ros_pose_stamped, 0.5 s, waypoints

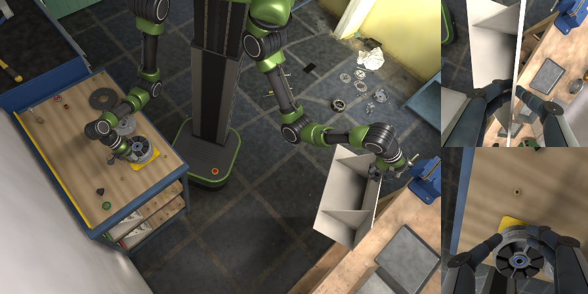R 513 -195 962, -4 0 -100, -4 -100 0, 39, tips 0 -28 145, 12 27 146, -12 27 147. L 342 781 1239, 2 23 -97, 7 97 23, 0, tips 0 6 145, 12 -8 146, -12 -8 146. Base. Camera 904 297 2176, -44 -9 -89, -33 94 7
right_pose: {position: {x: 0.5127, y: -0.1948, z: 0.9621}, orientation: {x: -1.000, y: 0.020, z: 0.018, w: 0.000}}
right_gripper: {position: 0.0386}
right_thumb: {thumb_x: 0.0000, thumb_y: -0.0284, thumb_z: 0.1454}
right_index: {index_x: 0.0115, index_y: 0.0274, index_z: 0.1464}
right_middle: {middle_x: -0.0115, middle_y: 0.0272, middle_z: 0.1465}
left_pose: {position: {x: 0.3420, y: 0.7808, z: 1.2393}, orientation: {x: 0.037, y: 0.993, z: 0.114, w: 0.004}}
left_gripper: {position: 0.0000}
left_thumb: {thumb_x: 0.0000, thumb_y: 0.0062, thumb_z: 0.1448}
left_index: {index_x: 0.0115, index_y: -0.0075, index_z: 0.1461}
left_middle: {middle_x: -0.0115, middle_y: -0.0076, middle_z: 0.1461}
base: {forward: 0.0000, left: 0.0000, turn_left: 0.000}

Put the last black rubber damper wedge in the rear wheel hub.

right_pose: {position: {x: 0.5548, y: -0.2140, z: 0.9602}, orientation: {x: -0.953, y: -0.238, z: -0.174, w: -0.075}}
right_gripper: {position: 0.0379}
right_thumb: {thumb_x: 0.0000, thumb_y: -0.0285, thumb_z: 0.1454}
right_middle: {middle_x: -0.0115, middle_y: 0.0271, middle_z: 0.1465}
left_pose: {position: {x: 0.3409, y: 0.7804, z: 1.2406}, orientation: {x: 0.040, y: 0.993, z: 0.114, w: 0.004}}
left_thumb: {thumb_x: 0.0000, thumb_y: -0.0158, thumb_z: 0.1328}
left_index: {index_x: 0.0115, index_y: 0.0122, index_z: 0.1355}
left_middle: {middle_x: -0.0115, middle_y: 0.0129, middle_z: 0.1346}
base: {forward: 0.0003, left: 0.0005, turn_left: 0.000}
